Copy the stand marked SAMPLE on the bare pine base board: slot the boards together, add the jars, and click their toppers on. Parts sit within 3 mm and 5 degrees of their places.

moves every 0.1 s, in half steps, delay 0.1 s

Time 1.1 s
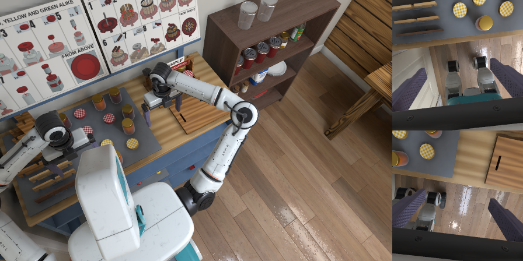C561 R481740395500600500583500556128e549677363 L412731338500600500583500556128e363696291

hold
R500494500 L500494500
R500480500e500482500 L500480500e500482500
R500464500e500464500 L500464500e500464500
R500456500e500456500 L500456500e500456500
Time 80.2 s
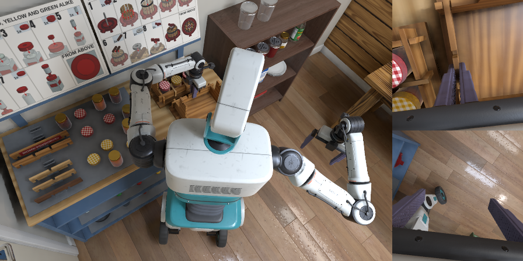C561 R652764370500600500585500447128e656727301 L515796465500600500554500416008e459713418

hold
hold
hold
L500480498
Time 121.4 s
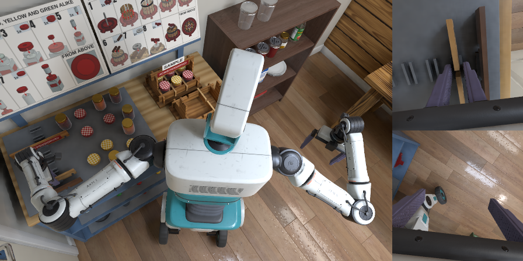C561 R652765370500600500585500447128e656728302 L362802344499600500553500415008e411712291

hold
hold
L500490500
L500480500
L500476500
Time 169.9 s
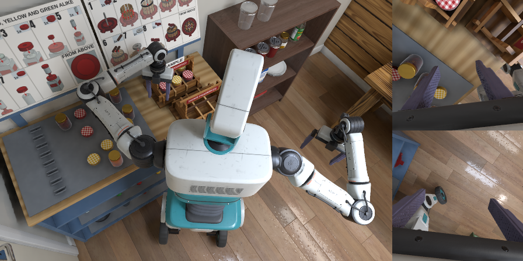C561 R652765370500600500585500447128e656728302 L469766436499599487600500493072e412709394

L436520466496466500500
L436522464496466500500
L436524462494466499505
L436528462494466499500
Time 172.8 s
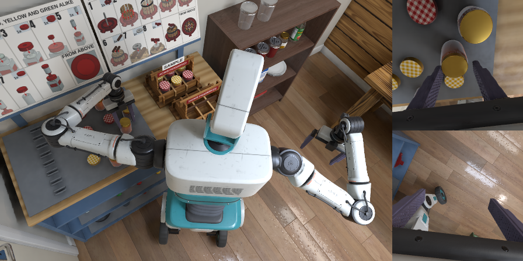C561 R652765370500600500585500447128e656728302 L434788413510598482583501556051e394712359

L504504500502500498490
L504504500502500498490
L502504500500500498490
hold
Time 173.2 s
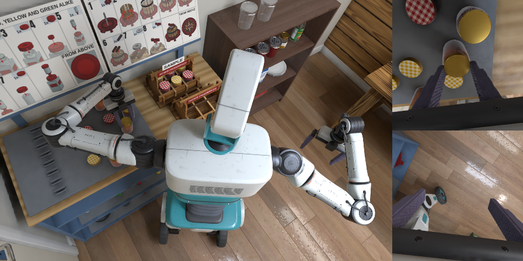C561 R652765370500600500585500447128e656728302 L435788414511598483583501556050e394712359

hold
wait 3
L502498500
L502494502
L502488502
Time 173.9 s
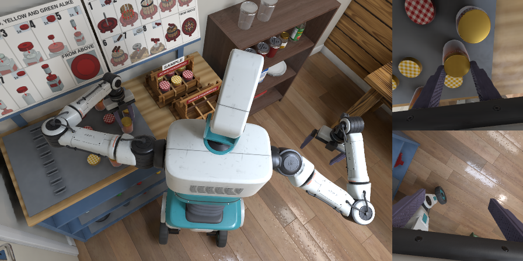C561 R652765370500600500585500447128e656728302 L435788414511598482583500556050e394712359

L502486500
L500488500
L500488500
hold
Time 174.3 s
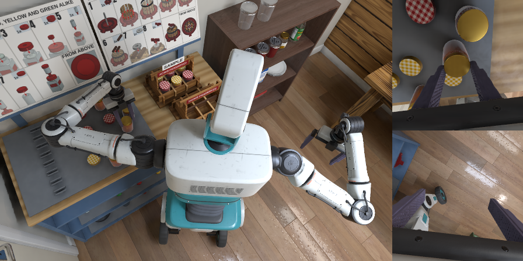C561 R652764370500600500585500447128e656728302 L435786414511598483583500556050e394711359

L500496500
hold
hold
L498500500500500498500
L498504498503500494500
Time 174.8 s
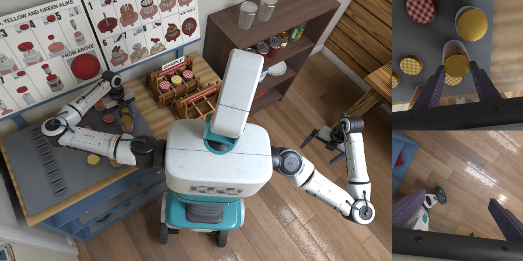C561 R652765370500600500585500447128e656728302 L435785414512598483583500556050e394711358

L499506494503500492500
L499506494503500492500
L500504498503500494500
L502504502503500494500
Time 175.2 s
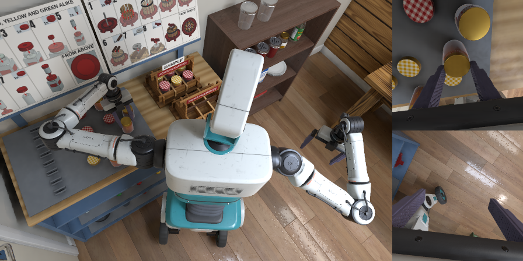C561 R652765370500600500585500447128e656728302 L435787413517597485583494555050e393710355

L500504500500500496500
L500504500
hold
L502502500
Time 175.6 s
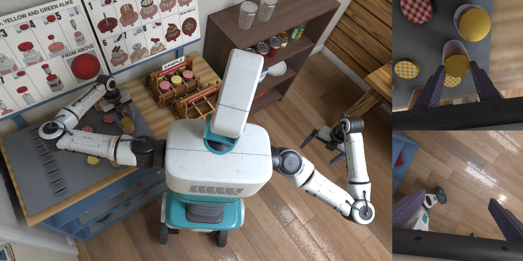C561 R652765370500600500585500447128e656728302 L435788413519597485583492556050e393711355

L500504500
L500506498
L500506500
L500498500
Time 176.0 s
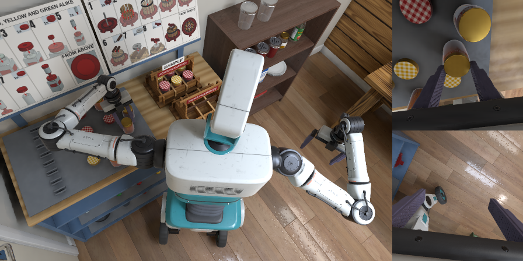C561 R652765370500600500585500447128e656728302 L435789413519597485583493555050e393711355

hold
hold
hold
hold
hold
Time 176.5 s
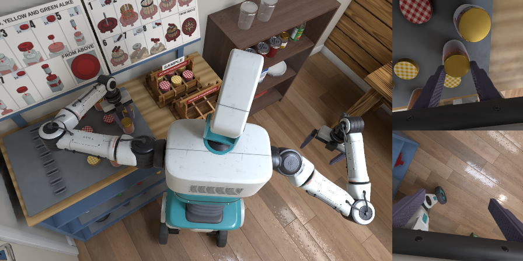C561 R652765370500600500585500447128e656728302 L435789413519597485583492555050e393711355

L500500500500500500514
L500500500500500500511
hold
hold
hold
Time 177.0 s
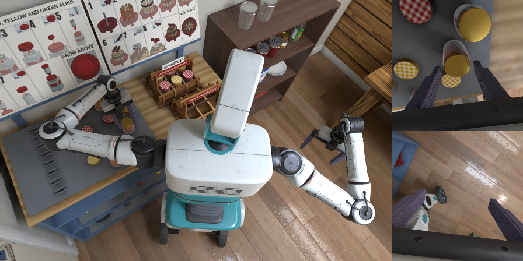C561 R652765370500600500585500447128e656728302 L435789413519597485583492555061e393711355

hold
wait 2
L500500500501498504500
L500500502503498506500
L498500504505496509500
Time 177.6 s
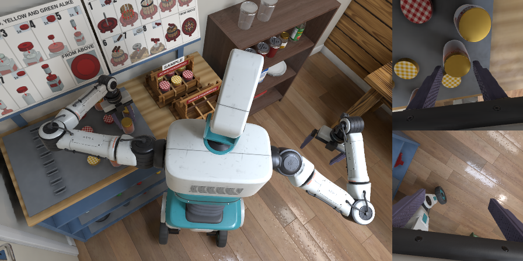C561 R652765370500600500585500447128e656728302 L435789413517598486583494556061e393711355

L497502506506494513500
L495502505508494515500
L497502506508496513500
L497500506507496511500
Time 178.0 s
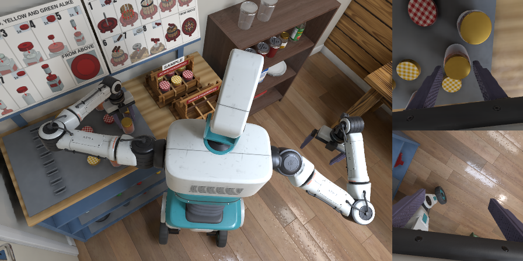C561 R652765370500600500585500447128e656728302 L434789414507599492581498559061e393710354

L498500504503498506500
L500500502501498504500
hold
L500500500500500500500
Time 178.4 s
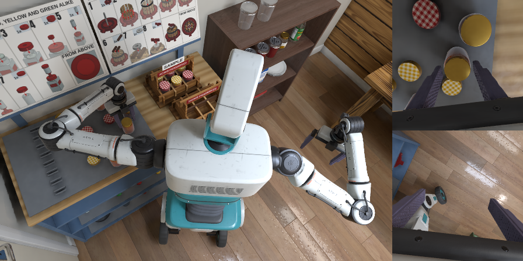C561 R652765370500600500585500447128e656728302 L434789415504600494580500561061e393711355

L500500500500500500495
L500500500500500500500
hold
L500500500500500500505
hold
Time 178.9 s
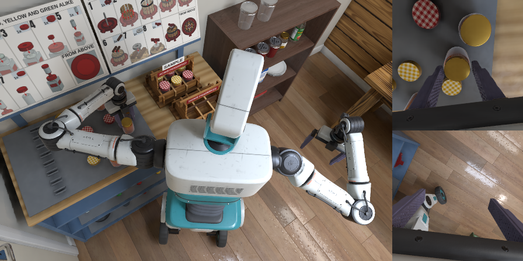C561 R652765370500600500585500447128e656728302 L434789415504600494580500560056e393711355

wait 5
L498500498
L498500498500500500497
L498500498500500500508
hold
L500500500
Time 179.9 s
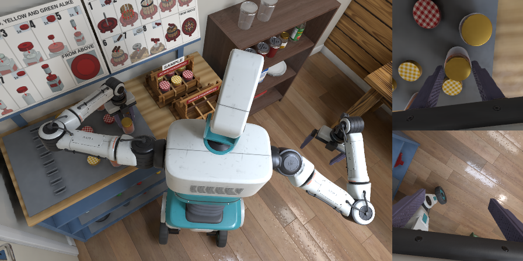C561 R652765370500600500585500447128e656728302 L434789414504600494580500560056e393710354

hold
L500500500500500500497
hold
hold
L500500500500500500508
